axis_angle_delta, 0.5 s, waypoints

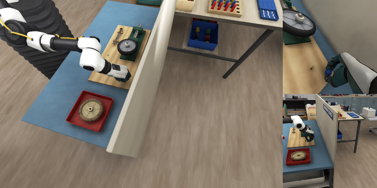R 470 -631 51, 0 0 -100, 100 -6 0, 15, tips 15 30 124, 24 59 125, 7 60 124, -10 40 60, -21 40 55. Base. Camera 465 -1047 647, 12 44 -89, 96 -29 -2

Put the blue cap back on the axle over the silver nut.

position: 0.5 1.1 0.8; gripper: 0.0; thumb: 0.3 1.7 -0.6; index: -0.2 -0.9 -0.3; middle: -0.1 -0.8 -0.3; ring: 0.0 0.2 -0.4; little: 0.0 0.1 -0.3
base: 0.0 0.0 0.0
